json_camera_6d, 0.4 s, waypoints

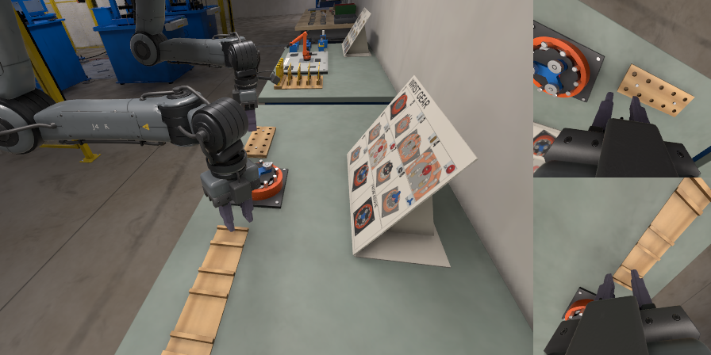R -58 84 548, 7 80 59, -83 38 -41, 32. L -48 -171 873, 8 80 59, -10 -59 80, 32. Base. Camera 506, -7 -80 -59
{"right": {"position": [-0.058, 0.084, 0.548], "rotation": [0.557, 0.461, -0.691, -0.827, 0.380, -0.414], "gripper": 0.032}, "left": {"position": [-0.048, -0.171, 0.873], "rotation": [-0.992, 0.122, -0.032, -0.098, -0.586, 0.805], "gripper": 0.032}, "base": [0.000, 0.000, 0.000]}

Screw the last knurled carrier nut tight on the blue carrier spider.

{"right": {"position": [-0.057, 0.084, 0.547], "rotation": [0.557, 0.459, -0.692, -0.827, 0.380, -0.414], "gripper": 0.032}, "left": {"position": [-0.050, -0.179, 0.882], "rotation": [-0.982, 0.164, -0.092, -0.171, -0.579, 0.797], "gripper": 0.060}, "base": [0.000, 0.000, 0.000]}
